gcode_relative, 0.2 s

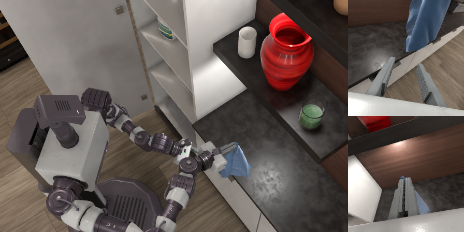R 631 157 445, 69 68 -26, 71 -71 1, 2. L 498 189 160, 88 -4 -47, -5 -100 0, 50. Camera 685 -598 2037, -17 46 -87, 98 19 -9

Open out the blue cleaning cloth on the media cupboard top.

T1 G91 G1 X0.0 Y0.0 Z0.0 A0.0 B0.0 C0.0 S0.0
